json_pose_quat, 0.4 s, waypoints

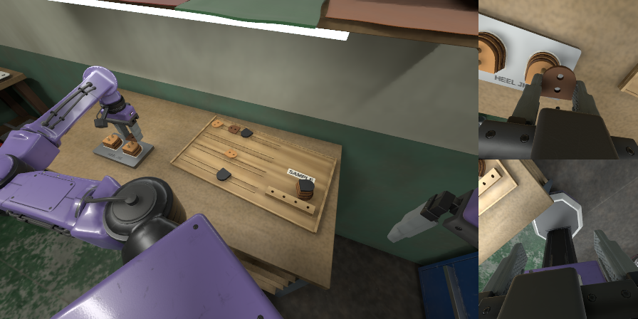R 326 -66 328, 0 0 -100, 0 -100 0, 94. L 132 710 96, 0 -1 -100, 60 -80 1, 43. Base. Head 50 51. Camera 99 58 595, 41 48 -78, 77 -64 0
{"right": {"position": [0.326, -0.066, 0.328], "rotation": [0.000, -1.000, 0.000, 0.000], "gripper": 0.094}, "left": {"position": [0.132, 0.710, 0.096], "rotation": [0.006, 0.949, 0.315, 0.001], "gripper": 0.043}, "base": [0.000, 0.000, 0.000], "head": [0.871, 0.888]}

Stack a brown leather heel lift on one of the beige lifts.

{"left": {"position": [0.073, 0.789, 0.095], "rotation": [0.000, 0.967, 0.255, 0.000], "gripper": 0.033}}
